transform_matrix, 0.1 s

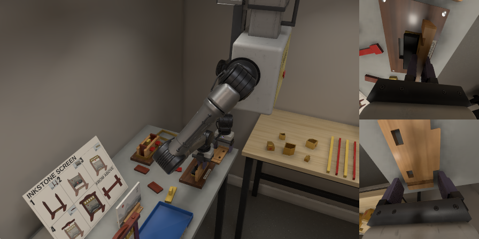R 158 -168 23, 0 1 -100, 99 -11 -1, 79. L 201 69 67, 0 0 -100, -100 6 0, 13. Base. Camera -161 1259 1114, 32 -78 -53, -93 -38 0
right matrix: 0.108 0.994 -0.005 0.158 0.994 -0.108 0.006 -0.168 0.006 -0.005 -1.000 0.023; gripper: 0.079
left matrix: -0.059 -0.998 0.001 0.201 -0.998 0.059 -0.005 0.069 0.004 -0.002 -1.000 0.067; gripper: 0.013
base: 0.000 0.000 0.000

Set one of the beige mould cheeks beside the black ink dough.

right matrix: 0.107 0.994 -0.004 0.159 0.994 -0.107 0.004 -0.168 0.004 -0.005 -1.000 0.013; gripper: 0.039
left matrix: -0.059 -0.998 0.001 0.201 -0.998 0.059 -0.004 0.069 0.003 -0.002 -1.000 0.067; gripper: 0.028
